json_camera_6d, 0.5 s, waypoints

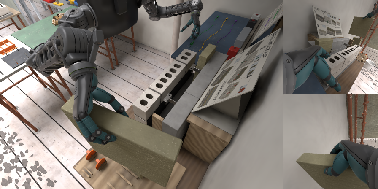R -58 74 374, 71 65 29, -43 72 -55, 43, tips 16 16 124, 20 74 125, 3 75 125, -12 75 121. L 317 -427 1135, -56 75 34, -44 -62 65, 96, tips 15 12 123, 21 -106 124, 4 -106 125, -13 -107 122. Base. Camera 1672, -6 -63 -78
{"right": {"position": [-0.058, 0.074, 0.374], "rotation": [0.562, -0.267, -0.783, -0.429, 0.715, -0.552], "gripper": 0.043, "thumb": [0.016, 0.016, 0.124], "index": [0.020, 0.074, 0.125], "middle": [0.003, 0.075, 0.125], "ring": [-0.012, 0.075, 0.121]}, "left": {"position": [0.317, -0.427, 1.135], "rotation": [-0.700, -0.218, -0.680, -0.438, -0.621, 0.650], "gripper": 0.096, "thumb": [0.015, 0.012, 0.123], "index": [0.021, -0.106, 0.124], "middle": [0.004, -0.106, 0.125], "ring": [-0.013, -0.107, 0.122]}, "base": [0.000, 0.000, 0.000]}

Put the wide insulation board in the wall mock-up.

{"right": {"position": [0.024, -0.058, 0.475], "rotation": [0.610, -0.574, -0.546, 0.151, 0.761, -0.631], "gripper": 0.029, "thumb": [0.019, 0.062, 0.107], "index": [0.020, 0.048, 0.117], "middle": [0.004, 0.061, 0.121], "ring": [-0.012, 0.068, 0.120]}, "left": {"position": [0.318, -0.426, 1.134], "rotation": [-0.700, -0.218, -0.680, -0.438, -0.621, 0.650], "gripper": 0.096, "thumb": [0.015, 0.012, 0.123], "index": [0.021, -0.106, 0.124], "middle": [0.004, -0.106, 0.125], "ring": [-0.013, -0.107, 0.122]}, "base": [0.000, 0.000, 0.000]}
